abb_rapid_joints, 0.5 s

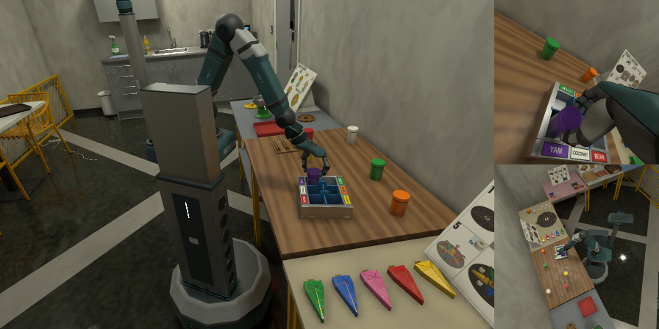R joints 91 20 132 -9 0, 64 -465 106, 0 0 -100, -3 -100 0, 46, tips 15 14 124, 22 76 125, 4 74 125. Torso joints 641. Base. Camera -888 -645 691, 78 38 -50, 41 -91 -6
MoveAbsJ [91.4,20.4,131.8,-9.2,0.2], vmax, fine, tool0;
g_MoveTo 45.7;
Set_thumb [14.8,14.4,124.3];
Set_index [21.7,75.7,125.4];
Set_middle [4.0,74.5,125.4];
Set_torso [641.4];
Set_base [0.0,0.0,0.0];

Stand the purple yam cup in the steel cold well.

MoveAbsJ [91.3,22.2,132.0,-11.3,0.3], vmax, fine, tool0;
g_MoveTo 48.3;
Set_thumb [14.8,11.9,124.4];
Set_index [21.7,77.9,125.4];
Set_middle [4.3,76.6,125.5];
Set_base [0.1,0.0,0.0];
